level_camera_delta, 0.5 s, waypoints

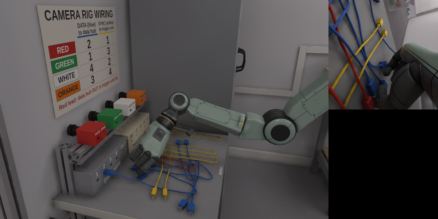R -87 505 755, -57 82 8, -17 -3 -98, 13, tips 22 34 129, 23 79 130, 8 52 89, -13 49 79. Camera 512, 0 36 93, 100 0 0

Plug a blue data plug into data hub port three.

R485507502496500501501t501500500i500500500m500500500r500500500
